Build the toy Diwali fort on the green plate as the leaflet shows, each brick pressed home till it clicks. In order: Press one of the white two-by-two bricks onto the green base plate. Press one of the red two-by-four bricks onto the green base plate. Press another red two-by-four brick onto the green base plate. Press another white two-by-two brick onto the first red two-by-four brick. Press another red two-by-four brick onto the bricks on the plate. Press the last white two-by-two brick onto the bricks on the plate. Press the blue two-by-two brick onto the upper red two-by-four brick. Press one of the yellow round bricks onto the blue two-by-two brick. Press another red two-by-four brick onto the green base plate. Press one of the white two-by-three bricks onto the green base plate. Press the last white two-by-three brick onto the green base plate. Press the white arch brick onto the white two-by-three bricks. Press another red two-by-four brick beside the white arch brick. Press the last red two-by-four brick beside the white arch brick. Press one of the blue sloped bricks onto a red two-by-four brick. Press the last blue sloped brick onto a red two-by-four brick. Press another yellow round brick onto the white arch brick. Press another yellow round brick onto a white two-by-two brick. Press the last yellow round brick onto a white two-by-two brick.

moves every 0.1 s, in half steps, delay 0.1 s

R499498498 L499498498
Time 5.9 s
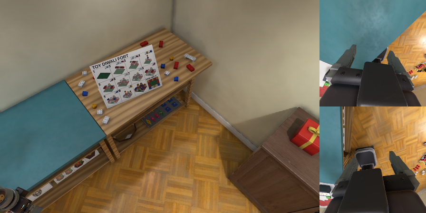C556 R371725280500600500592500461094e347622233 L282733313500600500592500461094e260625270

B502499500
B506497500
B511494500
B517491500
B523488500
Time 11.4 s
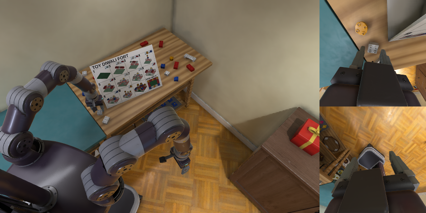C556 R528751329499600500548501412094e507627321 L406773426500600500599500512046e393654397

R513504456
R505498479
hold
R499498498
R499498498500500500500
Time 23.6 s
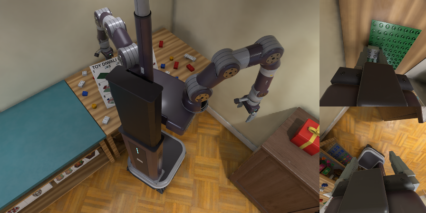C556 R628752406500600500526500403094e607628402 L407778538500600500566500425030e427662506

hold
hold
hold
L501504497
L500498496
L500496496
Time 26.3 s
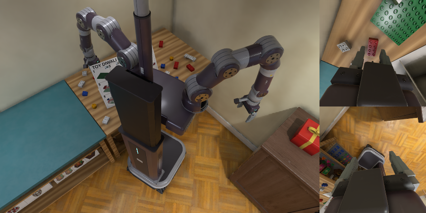C556 R628752406500600500526500403094e607628402 L387771507500600500594500465045e411651488

hold
hold
hold
hold
L504512502
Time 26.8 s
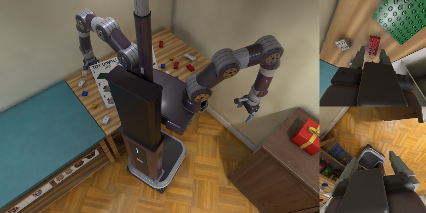C556 R628752406500600500526500403094e607628402 L386773506500600500594500466045e410652487

L505524504
L504528502
L501526502
L500518500
L502510499
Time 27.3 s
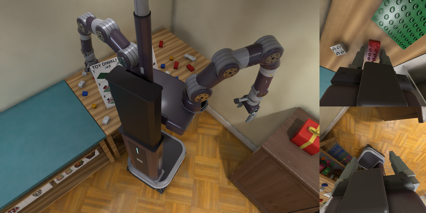C556 R628752407500600500526500403094e607628402 L387779507500600499594500466045e409658489

hold
hold
L499498498500500500460
L499498498500500500460
L500498500500500500460
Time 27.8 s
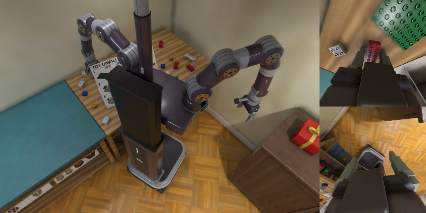C556 R628752406500600500526500403094e607628402 L387780507500600500594500466032e409659489

L502498499500500500490
L502498499500500500490
L501498497502500499490
hold
hold
L500500500
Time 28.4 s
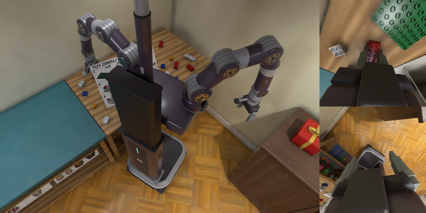C556 R628752406500600500526500403094e607628402 L387780507500600500594500466030e409659488

hold
hold
hold
hold
L502486503500502500500
L506474513500510500500
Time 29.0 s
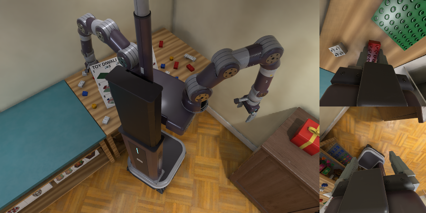C556 R628752406500600500526500403094e607628402 L387780507500600500594500466030e409659489

L517464539500528500500
L531464566500548500500
L537480580500556500500
L537500580500554500500
L525512557502538499500
